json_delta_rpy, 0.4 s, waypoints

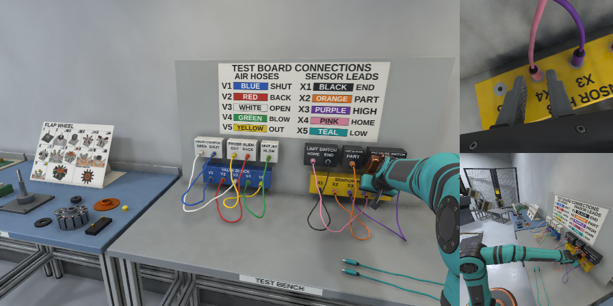R 856 -127 79, 74 1 -67, 11 98 14, 25. Base. Camera -131 249 563, 94 14 -33, 14 -99 -1

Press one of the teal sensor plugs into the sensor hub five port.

{"arm": {"position": {"x": -26.7, "y": -0.2, "z": 22.0}, "rotation": {"roll": -0.1, "pitch": 0.1, "yaw": -0.8}}, "base": {"forward": 0.0, "left": 0.2, "turn_left": 0.0}}
